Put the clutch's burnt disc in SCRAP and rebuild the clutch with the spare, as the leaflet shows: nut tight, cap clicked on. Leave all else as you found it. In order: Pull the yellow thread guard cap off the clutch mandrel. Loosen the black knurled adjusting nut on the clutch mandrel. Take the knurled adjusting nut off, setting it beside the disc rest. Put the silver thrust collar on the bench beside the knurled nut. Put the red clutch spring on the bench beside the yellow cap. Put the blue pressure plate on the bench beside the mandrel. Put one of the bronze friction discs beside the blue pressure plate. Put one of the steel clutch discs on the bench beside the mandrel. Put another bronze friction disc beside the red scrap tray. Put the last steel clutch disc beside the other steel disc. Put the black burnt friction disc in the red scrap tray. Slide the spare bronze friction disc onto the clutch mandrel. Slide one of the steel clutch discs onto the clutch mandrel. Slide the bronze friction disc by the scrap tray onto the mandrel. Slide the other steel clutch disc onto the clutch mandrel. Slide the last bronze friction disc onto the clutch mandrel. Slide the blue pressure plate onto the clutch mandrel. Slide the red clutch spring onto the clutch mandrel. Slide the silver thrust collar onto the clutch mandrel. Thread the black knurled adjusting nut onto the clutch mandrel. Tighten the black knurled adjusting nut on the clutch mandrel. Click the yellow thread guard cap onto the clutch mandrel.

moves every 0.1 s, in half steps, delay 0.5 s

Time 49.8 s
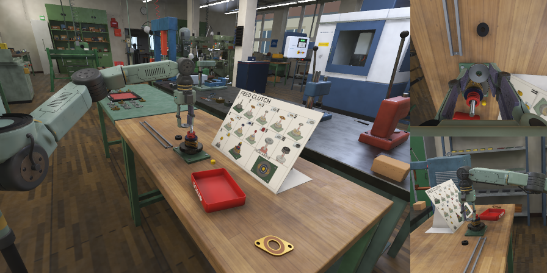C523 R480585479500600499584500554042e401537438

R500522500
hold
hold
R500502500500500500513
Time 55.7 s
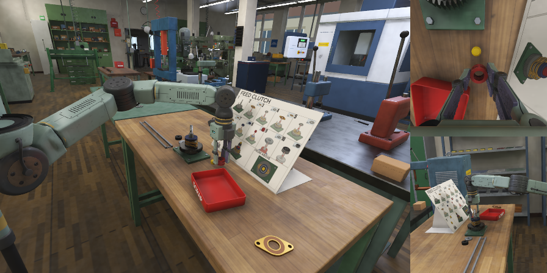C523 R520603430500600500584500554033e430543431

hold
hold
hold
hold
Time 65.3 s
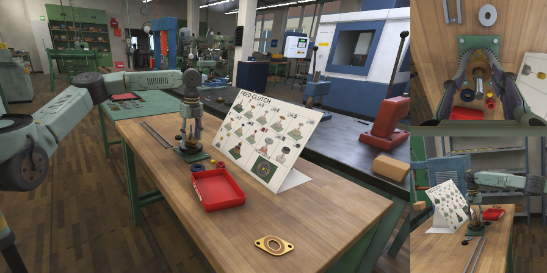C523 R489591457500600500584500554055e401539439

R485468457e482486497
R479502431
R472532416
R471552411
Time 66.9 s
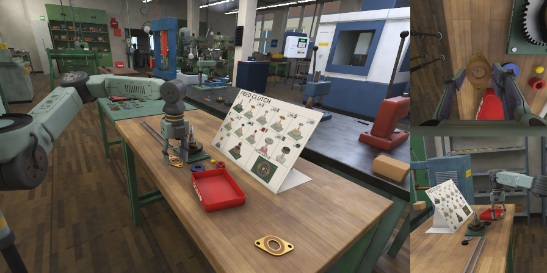C523 R477599417500600501584500554055e390541440

hold
hold
R500500500
hold
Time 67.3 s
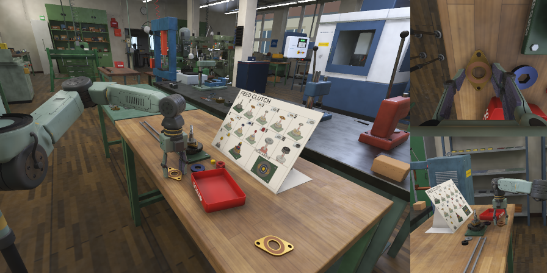C523 R476608415500600500584500554055e390544441

hold
hold
R500500500500500500513
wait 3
R500496500
R500480500
R501460504
R506434519
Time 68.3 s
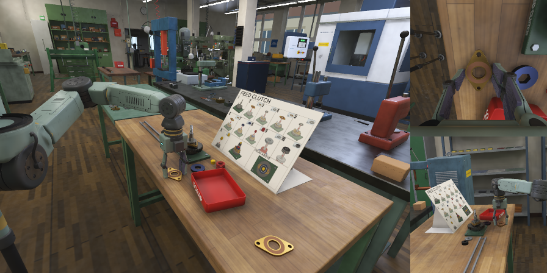C523 R476608415500600500584500554060e390544441

R511414534
R515410550
R521414563
R525418574
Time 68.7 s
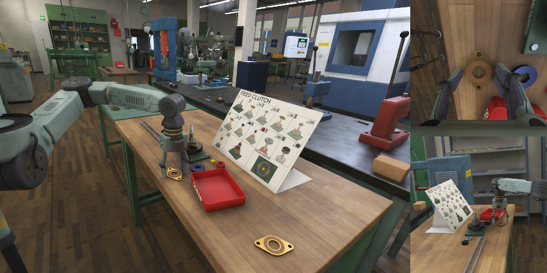C523 R476607415500600500584500554068e390543440

R527426580
R528438585
R531452595
R531482593
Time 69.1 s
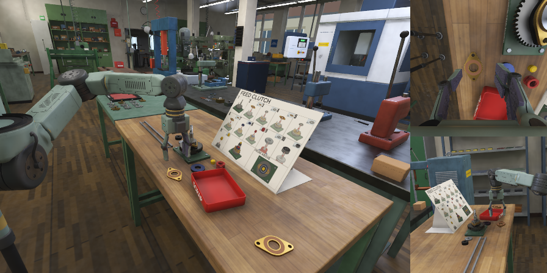C523 R478591421500600500584500554068e390537438

R528516585
R521554563e525538513
R514580540
R506586519
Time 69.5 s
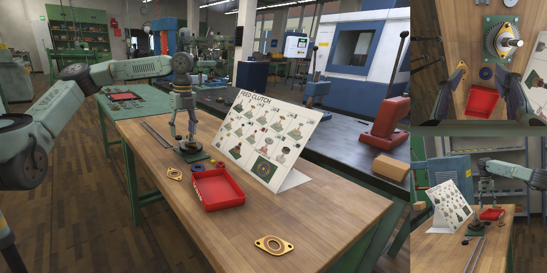C523 R483575438500600499584500554068e395532436

R502570506
R500548500
R500530500
hold
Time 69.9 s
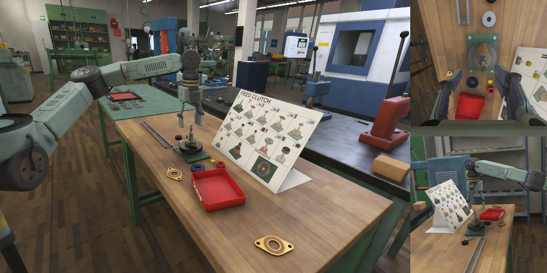C523 R489576455500600499584501554068e403536437

R499504498
hold
hold
R500500500500500500474
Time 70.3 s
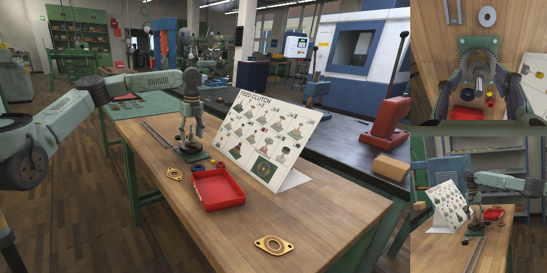C523 R490591457500600500584500554068e402543440

hold
hold
hold
hold
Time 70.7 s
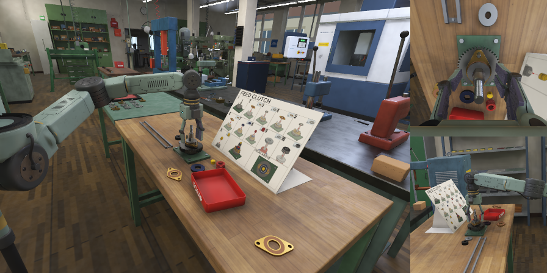C523 R489593457500600500584500554068e402544440

hold
hold
R500500500500500500492
R500496500
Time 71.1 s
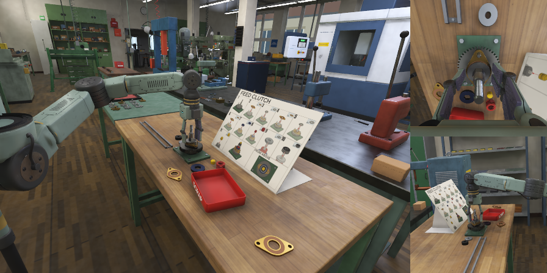C523 R489593457500600500584500554051e401544440

R500480500
R500458500
R500430500
R500410500
R500404500
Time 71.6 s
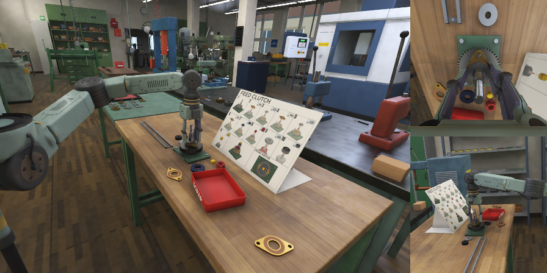C523 R489593457500600500584500554047e401544440

R491414499500500500504
R472442496
R450474492
R428512489
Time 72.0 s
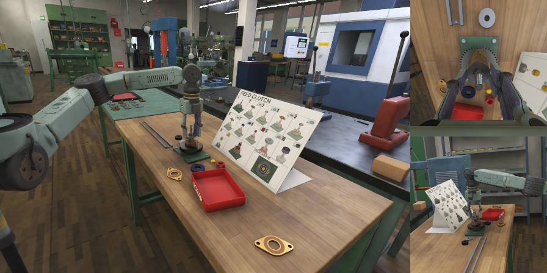C523 R489584457500600500584500554047e402540439

R416544486
R416566486
R423578488e413542510
R434586489e425548508
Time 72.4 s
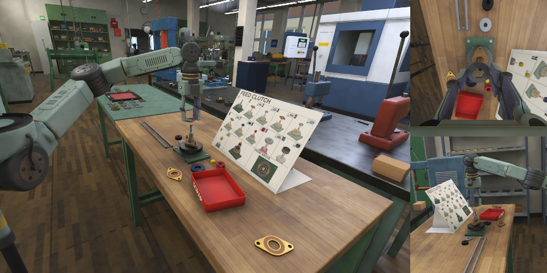C523 R487567457500600500584500554047e403532435

R445592490e435548505
R456592493e447546504
R467590494
R480578496
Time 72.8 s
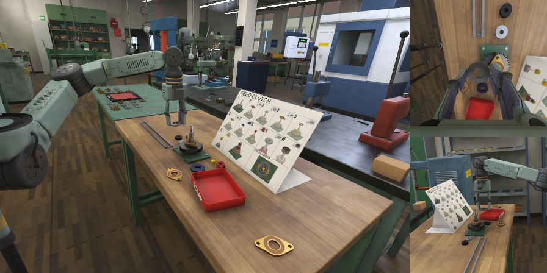C523 R471574454501600501584499554047e384534437

R491562499
R498544501
R500526500
R500510500
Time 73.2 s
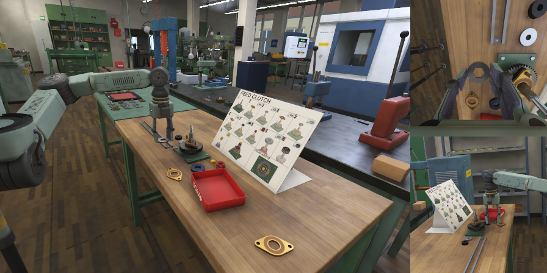C523 R459593452500600500584500554047e370544438

hold
hold
R500502500500500500521
hold
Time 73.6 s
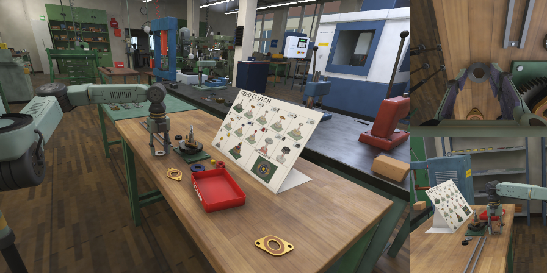C523 R456607451500600500584500554047e367550439

hold
hold
hold
hold
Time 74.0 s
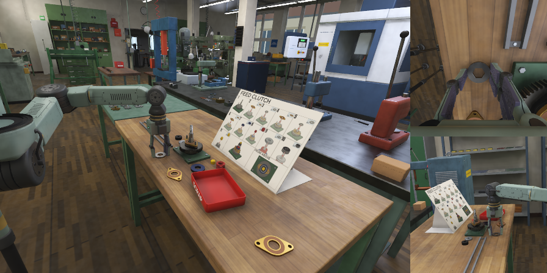C523 R456608451500600500584500554047e367551439

R500496500
R500480500
R500458500
R502430499
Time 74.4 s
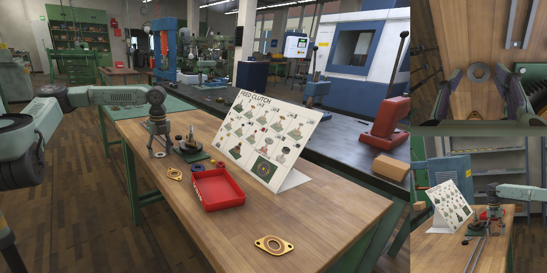C523 R456608451500600500584500554068e367551439

R506410500
R518396503
R531398505
R549404508
R564420512
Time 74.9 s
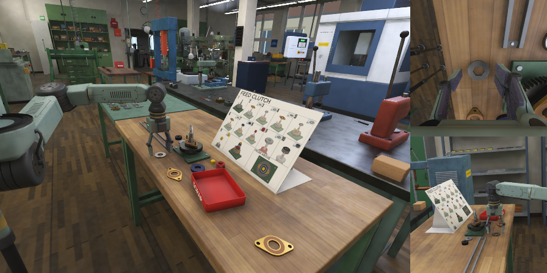C523 R456604451500600500584500554068e367549438

R584438514e599476501
R595468515
R595508517
R586544515
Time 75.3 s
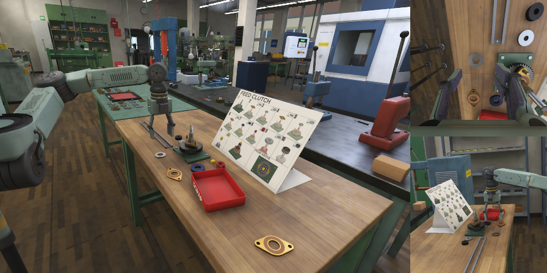C523 R460584452500600500584500554068e372539437

R560576511
R533590506
R513586502
R504568501
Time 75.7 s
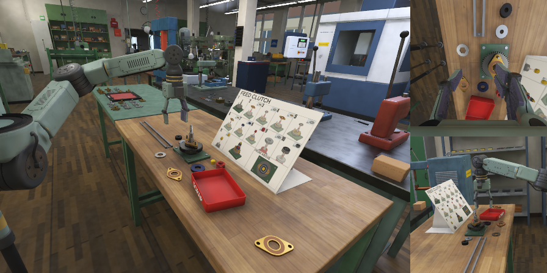C523 R473571454500600500584500554068e391533437

R500546500
R498528501
R500514500
hold
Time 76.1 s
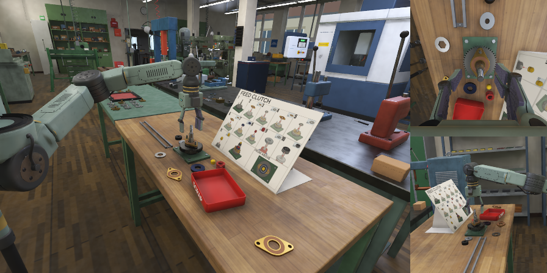C523 R489583457500600500584501554068e403539438

hold
R500500500500500500482
hold
hold
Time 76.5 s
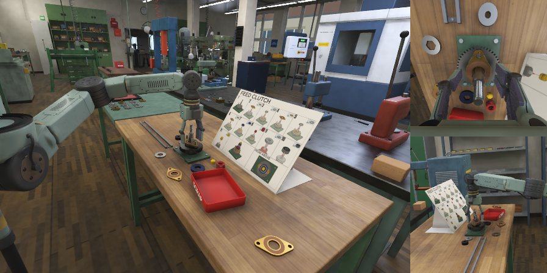C523 R490593457500600500584500554068e401544440

hold
hold
hold
R500500500500500500493
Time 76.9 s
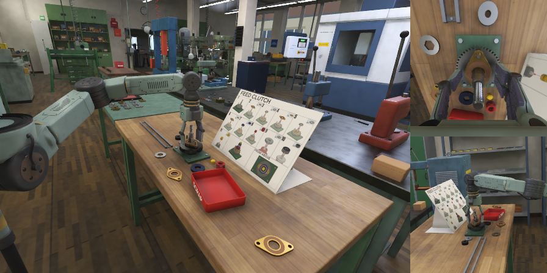C523 R490594457500600500584500554066e401544440

R500488500500500500504
R500470500
R500442500
R500418500
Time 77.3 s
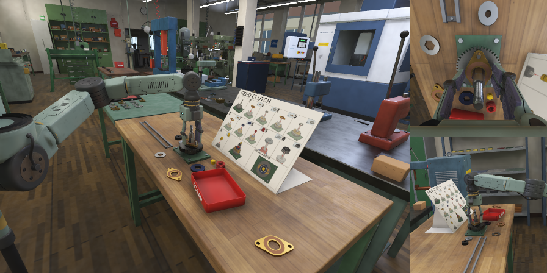C523 R490594457500600500584500554055e401544440

R500412500
R500418500
R504436493
R514456479
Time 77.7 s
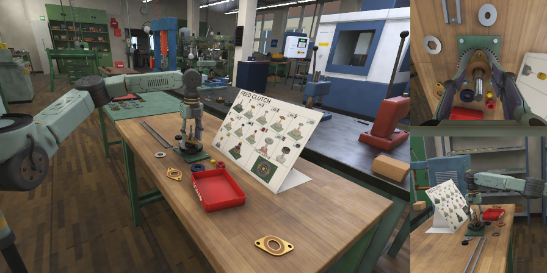C523 R490590457500600500584500554055e402543440

R531480457
R547496433
R556508416
R560514410e549506489
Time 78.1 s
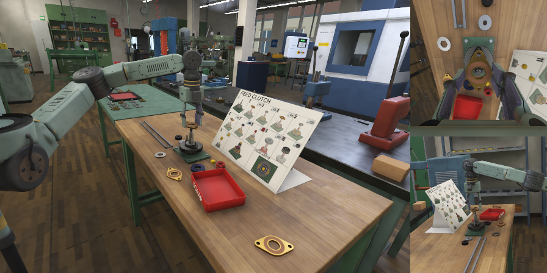C523 R490573457500600500584500554055e404535436

R562518410
R560522410
R558526411
R560526410
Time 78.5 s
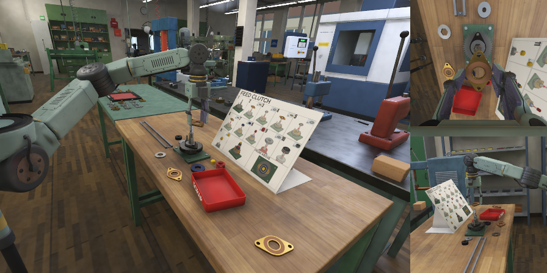C523 R497569447500600500584500554055e410531434

R560528410
R561530412
R559532413
R559534413
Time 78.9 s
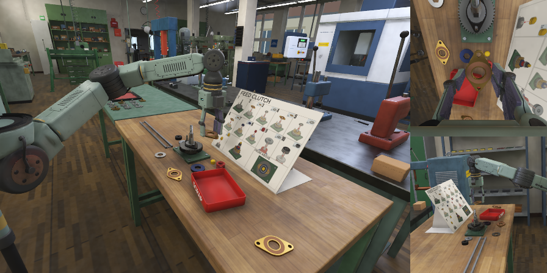C523 R510573428500600500584500554055e421532431

R558536415
R558538415
R556542416
R556544418
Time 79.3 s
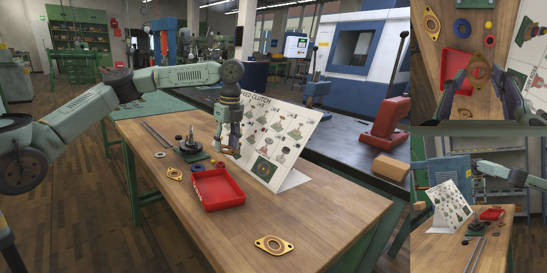C523 R523580409500600500584500554055e434534425

R553550421
R550554426
R539556442
R524554463
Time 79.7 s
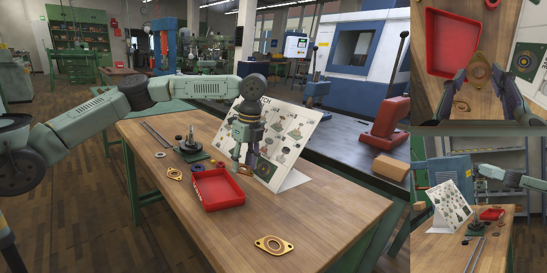C523 R536588391499600500584500554055e448537417

R512546484
R503534495
R500518500
R499506502
